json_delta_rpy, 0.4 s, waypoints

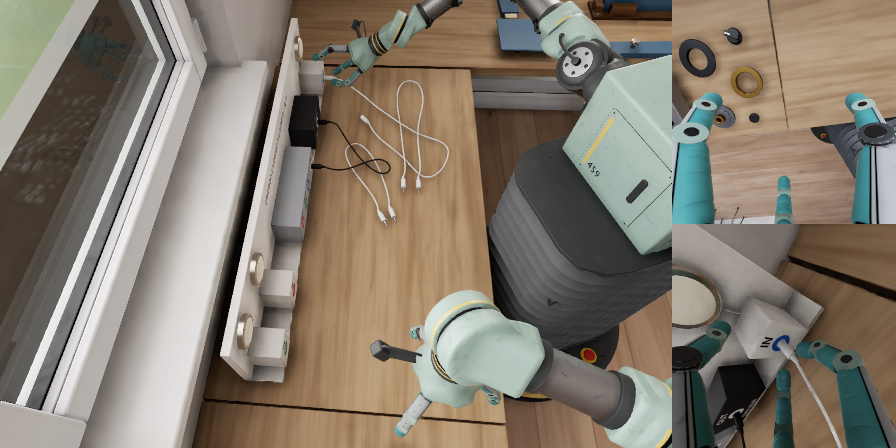R 452 -689 781, 72 -29 -63, -59 23 -78, 65, tips 0 -73 147, 21 12 147, -22 12 146. L 561 241 991, 0 0 -100, 0 -100 0, 142, tips 0 82 147, 71 -41 147, -71 -41 147. Base. Camera 716 338 1690, -11 -50 -86, -96 29 -4

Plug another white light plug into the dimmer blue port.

{"right": {"position": {"x": 6.6, "y": 71.0, "z": 35.6}, "thumb": {"thumb_x": 0.0, "thumb_y": 0.1, "thumb_z": 0.4}, "index": {"index_x": -0.2, "index_y": 0.0, "index_z": 0.0}, "middle": {"middle_x": -0.1, "middle_y": -0.6, "middle_z": -0.8}}, "left": {"position": {"x": -0.3, "y": 0.3, "z": 0.1}, "rotation": {"roll": -0.1, "pitch": 0.0, "yaw": 0.0}}, "base": {"forward": 0.1, "left": 0.0, "turn_left": 0.0}}
